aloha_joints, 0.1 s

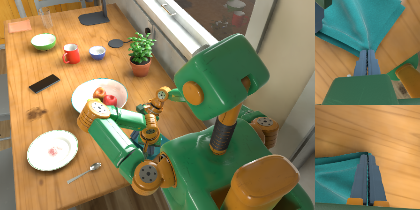R joints 74 3 -90 51 -73 56 -63, 420 97 45, -4 58 -82, 98 16 7, 2. L joints 107 24 -128 124 -108 52 -109, 321 63 44, 18 -11 -98, -54 -84 0, 2. Torso joints 727. Camera -220 303 916, 63 -30 -72, -41 -91 3
[1.868, 0.422, -2.235, 2.165, -1.883, 0.900, -1.898, 0.02, 1.291, 0.049, -1.575, 0.893, -1.271, 0.977, -1.093, 0.02, 0.727]

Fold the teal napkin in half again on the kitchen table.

[1.866, 0.419, -2.233, 2.160, -1.880, 0.899, -1.899, 0.00, 1.293, 0.050, -1.573, 0.890, -1.270, 0.979, -1.096, 0.00, 0.727]
